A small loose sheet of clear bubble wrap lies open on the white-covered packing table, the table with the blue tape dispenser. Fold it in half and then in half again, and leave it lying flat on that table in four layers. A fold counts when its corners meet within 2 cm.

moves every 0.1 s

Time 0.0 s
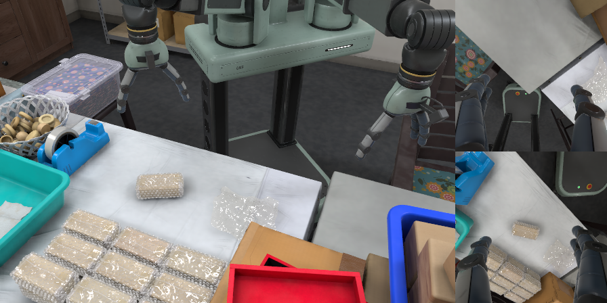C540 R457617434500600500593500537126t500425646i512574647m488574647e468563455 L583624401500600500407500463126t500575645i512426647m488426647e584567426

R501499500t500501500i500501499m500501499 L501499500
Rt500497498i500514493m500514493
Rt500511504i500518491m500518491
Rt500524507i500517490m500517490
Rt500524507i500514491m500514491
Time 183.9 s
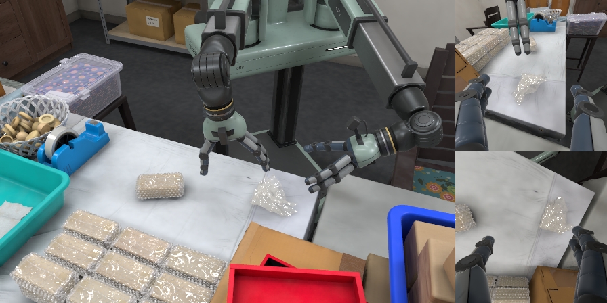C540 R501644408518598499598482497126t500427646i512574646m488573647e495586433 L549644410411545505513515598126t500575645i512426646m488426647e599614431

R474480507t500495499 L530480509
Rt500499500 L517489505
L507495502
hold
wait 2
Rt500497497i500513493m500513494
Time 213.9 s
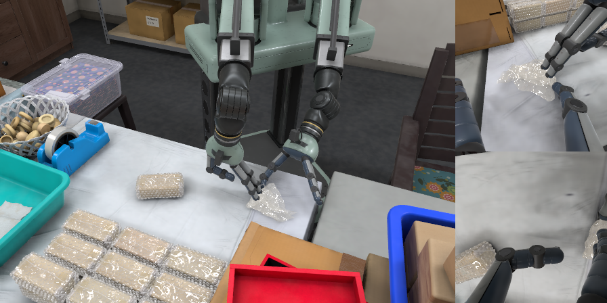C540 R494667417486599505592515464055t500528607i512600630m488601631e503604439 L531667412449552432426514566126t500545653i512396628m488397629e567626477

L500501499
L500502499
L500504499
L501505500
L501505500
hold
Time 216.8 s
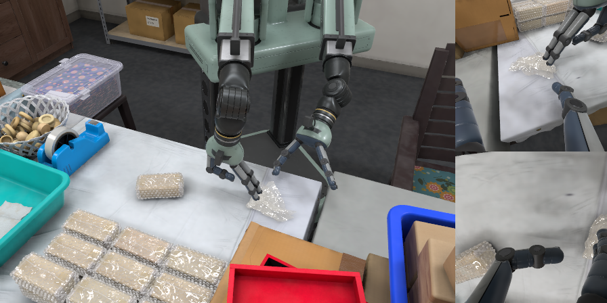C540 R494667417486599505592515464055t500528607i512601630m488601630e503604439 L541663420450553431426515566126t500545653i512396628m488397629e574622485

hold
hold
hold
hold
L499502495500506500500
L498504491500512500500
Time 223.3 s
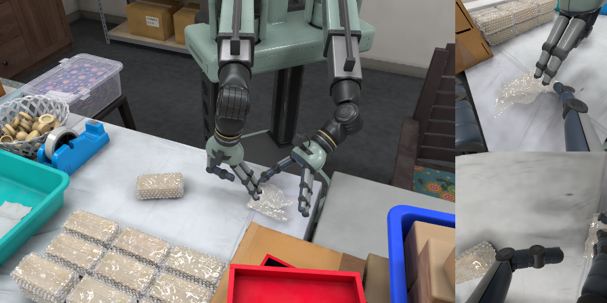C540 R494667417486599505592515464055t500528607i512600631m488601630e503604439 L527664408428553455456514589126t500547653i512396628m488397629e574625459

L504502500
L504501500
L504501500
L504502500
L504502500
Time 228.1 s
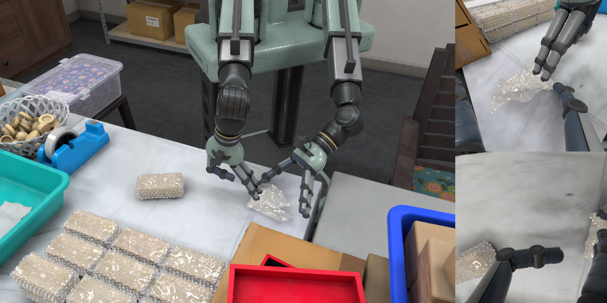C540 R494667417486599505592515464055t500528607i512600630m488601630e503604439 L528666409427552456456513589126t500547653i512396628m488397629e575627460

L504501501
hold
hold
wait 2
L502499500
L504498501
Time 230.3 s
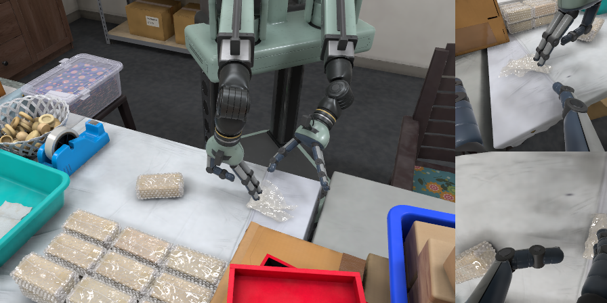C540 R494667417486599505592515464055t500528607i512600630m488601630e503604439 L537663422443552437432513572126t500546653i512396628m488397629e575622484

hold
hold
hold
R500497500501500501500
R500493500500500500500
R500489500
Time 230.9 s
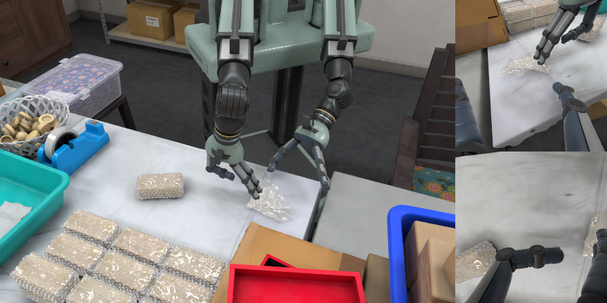C540 R494666417487599505592514464055t500528607i512600631m488600631e503603439 L537663422443552436432513572126t500546653i512396628m488397629e575623484

R500487500
R501484501
R502481502
R503478503
R504477503500499501500
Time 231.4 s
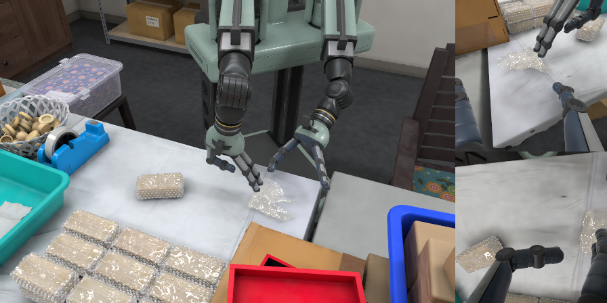C540 R494660418486599505592515464054t500528607i512599631m488599632e504598440 L537663422443552436432513572126t500546653i512396628m488397629e575622484

R509481502500495501500
R515485501501490501500
R521489499501487502500
R522491499501486502500
R517493499501489502500
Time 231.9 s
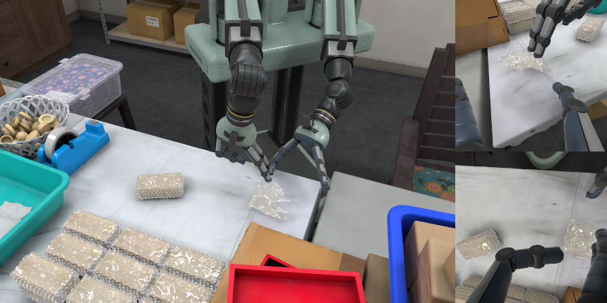C540 R500654418483599504596517477054t500528607i512599631m488599632e509594441 L537663422443552436432513572126t500546653i512396628m488397629e575622484

hold
hold
hold
hold
R495500498500504500500 L507502491497502503500
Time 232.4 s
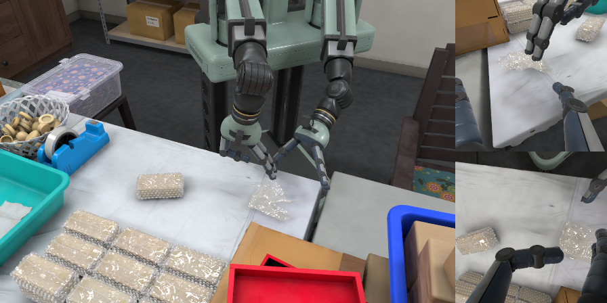C540 R502654418482598504596518481054t500528607i512599631m488599632e512593441 L537663422443552436432513572126t500546653i512396628m488397629e575622484

R489501496500507500500 L514504482494504506500
R483501494500509501500 L520505474492506508500
R481501493500510502500 L522505472491507509500
R481501493500511502500 L521504471491506509500
R482501494500510502500 L519505472492506508500
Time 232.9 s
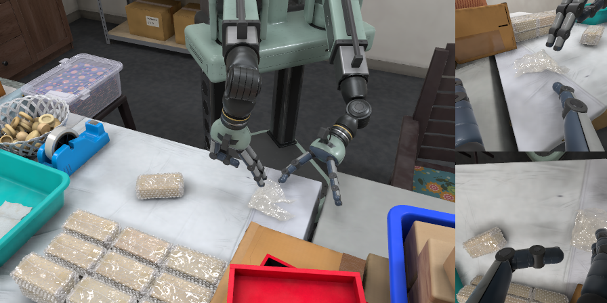C540 R495654416482598506593519469054t500528607i512599631m488599632e507594437 L544665412433539437436514576126t500546653i512396628m488397629e584630475

R487501496500507501500 L512503473494504506500
L506503475
R497500499500502500500 L500502476
R500499500 L498502477
L496501478
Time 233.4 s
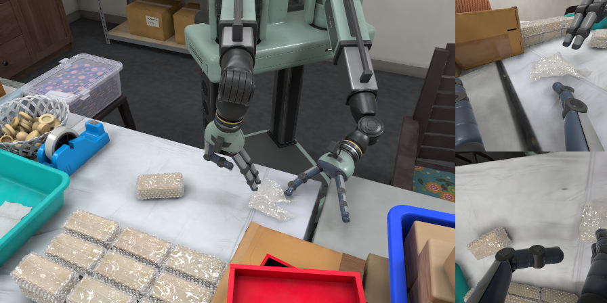C540 R492655415481598507591520464054t500528607i512599631m488599632e505594436 L545666402430534437438514577126t500546653i512396628m488397629e588636464

L496501479
L495500481
L495500482
L495500483
L495500483
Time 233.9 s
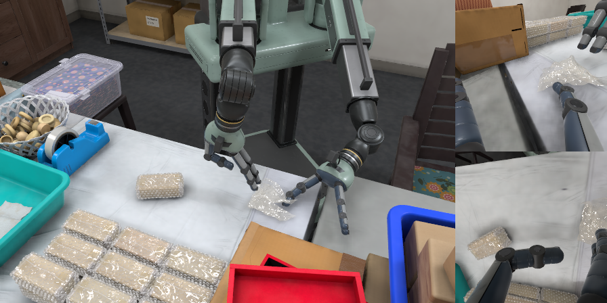C540 R493655415481598507591520464054t500528607i512599631m488599632e505594436 L543667394430534437438515577126t500546653i512396628m488397629e587637456

L495500483
L495500484
L497502488
L498504493
L499505497
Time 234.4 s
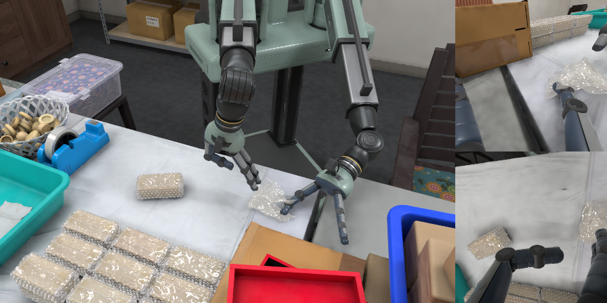C540 R493655415481598507591520464054t500528607i512599631m488599632e505594436 L542668389430534437438515577126t500546653i512396628m488397629e585638451

L500506499
hold
hold
hold
R501507499
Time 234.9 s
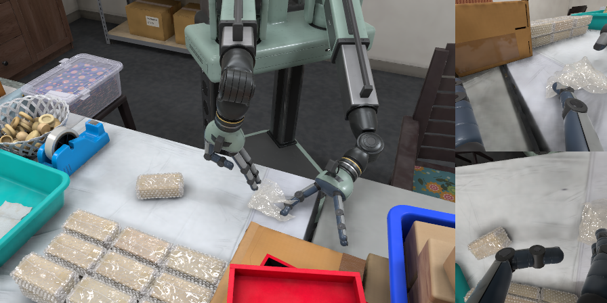C540 R493655415481598507591520464054t500528607i512599631m488599632e505594436 L542668389429533437438513577126t500546653i512396628m488397629e585639450

R501514499501500501500
R502518499
R502519499
R501516499
R501514499
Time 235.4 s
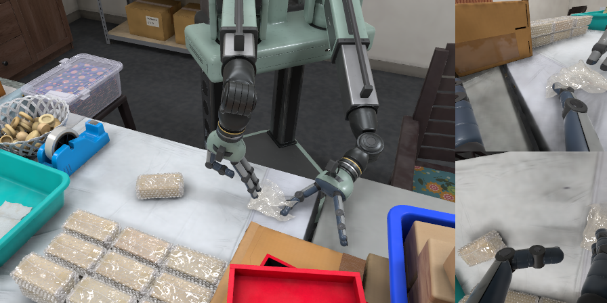C540 R493662415481598508591521464054t500528607i512599631m488599632e505599435 L542668389429533437438513577126t500546653i512396628m488397629e585639450

R500512499
R500511500
R500511500
R500511500
R500508500
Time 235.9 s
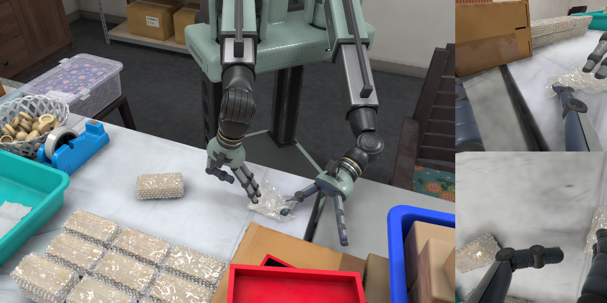C540 R493666415481598508591520464055t500528607i512600631m488600631e505603435 L542668389429533437438513577126t500546653i512396628m488397629e585639450

hold
hold
hold
hold
R500502500
R498500501501500501500
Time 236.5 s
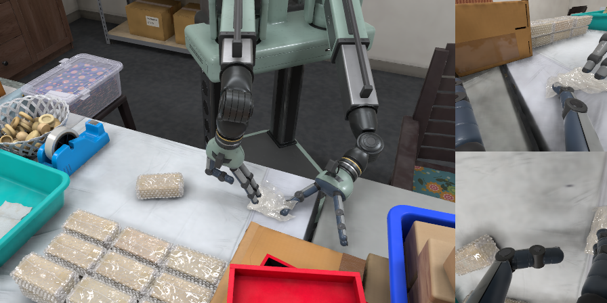C540 R493666415483598507591519464055t500528607i512600631m488601630e504604435 L542668389429533437438513577126t500546653i512396628m488397629e585639450

R497500501500500501500
R496501501
R495502501
R495502502
R495501502501500501500
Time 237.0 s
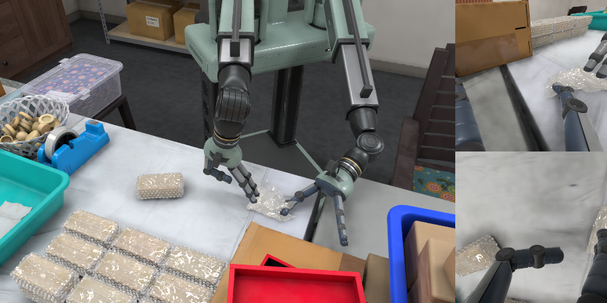C540 R492667415483598506591518464056t500528607i512600630m488602630e503604436 L542668389429533437438513577126t500546653i512396628m488397629e585639450

R495501502
R495502502
R495502502
R496501501
hold
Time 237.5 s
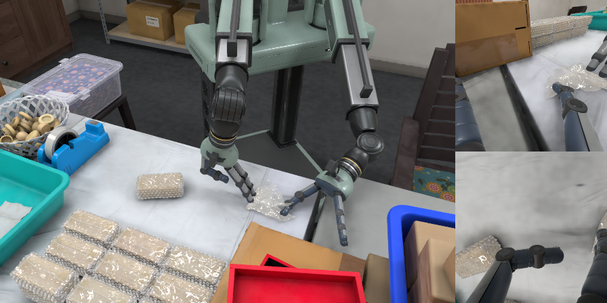C540 R490667416483598507591518464055t500528607i512600631m488602630e501604437 L542668389429533437438513577126t500546653i512396628m488397629e585639450

hold
hold
hold
R500501500
R500503500
R500504500
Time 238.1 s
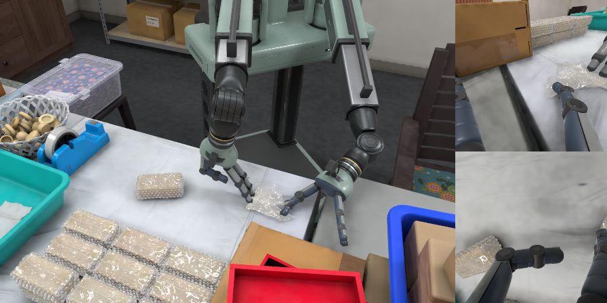C540 R489667416483598507591518464055t500528607i512600631m488601630e501604437 L542668389429533437438513577126t500546653i512396628m488397629e585639450

R500505500
R500506500
hold
R500505500
R500505500
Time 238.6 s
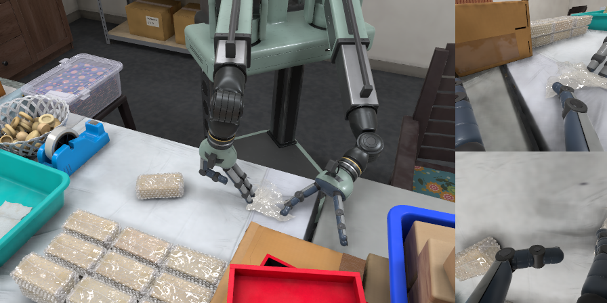C540 R489668416484599506592517464056t500528607i512600631m488602629e501605437 L542668389429533437438513577126t500546653i512396628m488397629e585639450

R499505500
R499506500
R499506500
hold
R499505500
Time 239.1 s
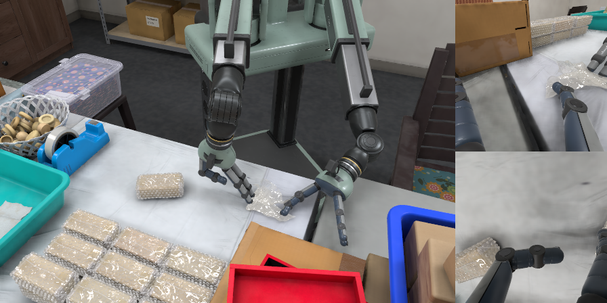C540 R489669416485599505592516464057t500528607i512601630m488603628e500605437 L542668389429533437438513577126t500546653i512396628m488397629e585639450

R499505500
hold
Rt500500499
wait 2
R501500500503500505500
R502495499
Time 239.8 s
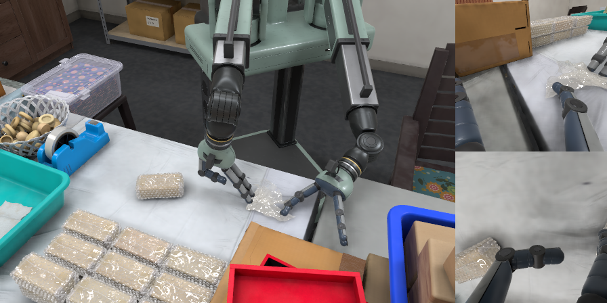C540 R489669416485599506592516464057t500528606i512602630m488604627e500605438 L542668389429533437438513577126t500546653i512396628m488397629e585639450

R502491499503500506500
R502489499
R502487499503500505500
R503486499502500504500
R503485499502500504500
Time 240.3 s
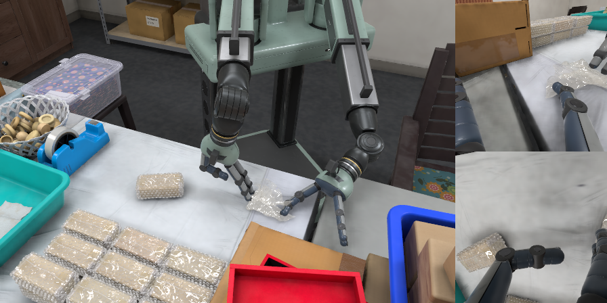C540 R489664416479598508591522464054t500528606i512599631m488599632e503602436 L542668389429533437438513577126t500546653i512396628m488397629e585639450

R503486499
R502490499
R501494499501500501500t500500501
hold
hold
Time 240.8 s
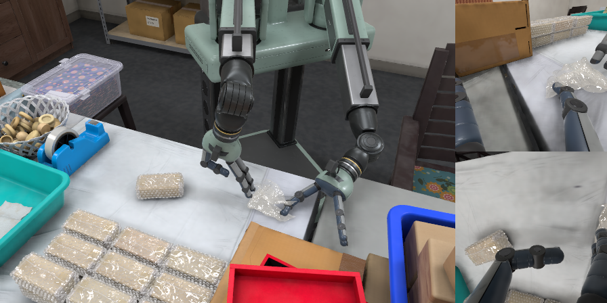C540 R490661416477597510590525464054t500528607i512599631m488599632e504600435 L542668389429533437438513577126t500546653i512396628m488397629e585639450

hold
R503496493499495499500
R505492487499490498500
R506491482499487497500
R506492481499486497500
R506496483499485498500
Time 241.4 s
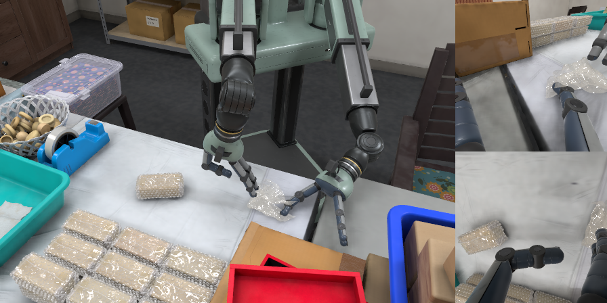C540 R491659411479598506594522475054t500528607i512599631m488599632e505598432 L542668389429533437438513577126t500546653i512396628m488397629e585639450

R506500485499486499500
R504506490
R502512495500495500500
R501516498
R501517499500499500500
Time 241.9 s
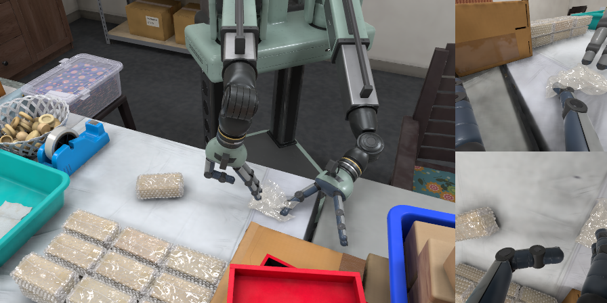C540 R493661407479598503597521487054t500528607i512599631m488599632e506600430 L542668389429533437438513577126t500546653i512396628m488397629e585639450

R500516500
R500513500
R500512500
R500510500
R499509503500503501500
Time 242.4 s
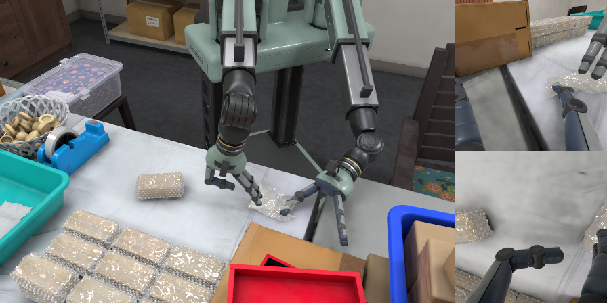C540 R493666407481598502597520487055t500528607i512600630m488601630e505604430 L542668389429533437438513577126t500546653i512396628m488397629e585639450

R498508506500506501500
R498507508501509502500
R497506509501510503500
R497505510501511504500
R497505510501511504500
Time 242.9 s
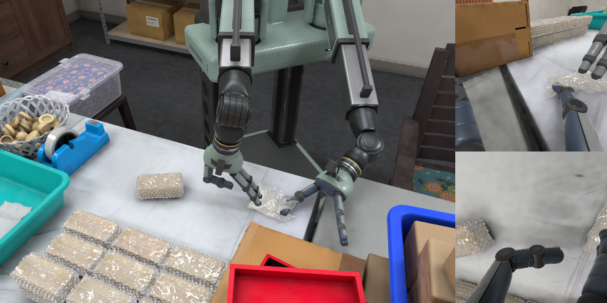C540 R492667410483599504596517477058t500528607i512603628m488604627e503604432 L542668389429533437438513577126t500546653i512396628m488397629e585639450

R497505510502511504500
R496505511502511504500t500500499
R496504511502511504500
R496504511502512504500
R497504511502512504500
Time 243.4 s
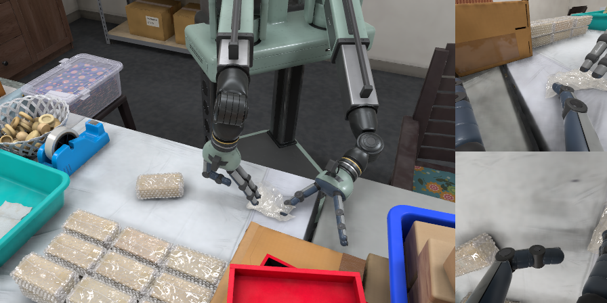C540 R491668414484599507591517463060t500528607i512605626m488606626e502605435 L542668389429533437438513577126t500546653i512396628m488397629e585639450

R498504511502512504500
R498504511502511504500
R498504511502511504500
hold
R499503505
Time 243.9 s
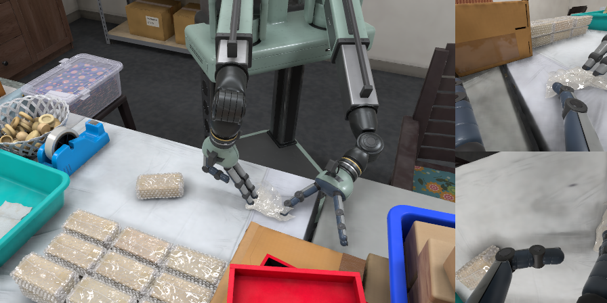C540 R491668418485598509585518451060t500528606i512605626m488606626e502605437 L542668389429533437438513577126t500546653i512396628m488397629e585639450

hold
hold
R500503501502501503500
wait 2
R500503503502503503500
R500503506502506503500
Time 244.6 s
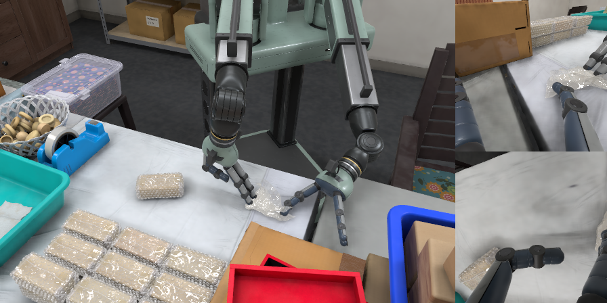C540 R491668419485598509584518449059t500528606i512604627m488605626e502605438 L542668389429533437438513577126t500546653i512396628m488397629e585639450

R500503508502508503500
R500503508503509503500
R500503508503509502500
R501502508502509502500
R501502509502509502500
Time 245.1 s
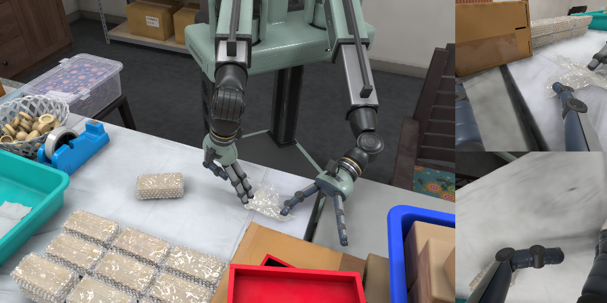C540 R491668422485598512578519440057t500528606i512602629m488602629e501605440 L542668389429533437438513577126t500546653i512396628m488397629e585639450

R502502508502508502500
R501501506502506502500
hold
hold
hold
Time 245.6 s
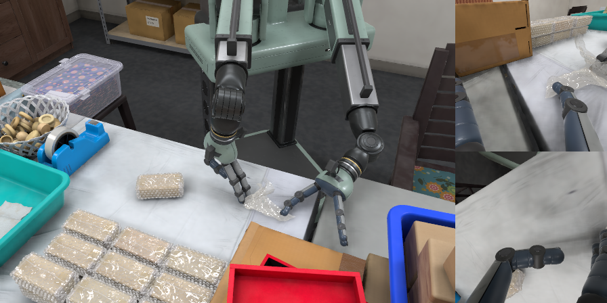C540 R491668424485598513573520434056t500528606i512603628m488600631e501605441 L542668389429533437438513577126t500546653i512396628m488397629e585639450

hold
R500498500
R501494501
R501491501
R501489500
R500488498501499501500
